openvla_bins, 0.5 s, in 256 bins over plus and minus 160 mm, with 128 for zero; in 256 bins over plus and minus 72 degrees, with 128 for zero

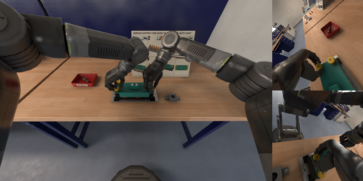R 84 -12 474, 1 70 72, -75 48 -45, 17, tips 15 30 124, 24 62 125, 6 63 125, -10 41 64, -21 40 57. L -101 -13 474, 0 70 71, 100 -4 3, 18, tips 16 -30 124, 23 -64 125, 6 -64 125, -10 -40 64, -21 -39 58. Base. Head 0 36. Camera 413, 0 -70 -71

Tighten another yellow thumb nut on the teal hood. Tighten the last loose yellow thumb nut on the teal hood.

129 128 128 128 197 198 5 127 128 129 128 127 128 128 127 128 127 128 125 128 129 126 128 128 128 128 197 198 7 128 126 127 128 130 127 128 129 128 128 128 124 128 127 126 128 128 128 128 128
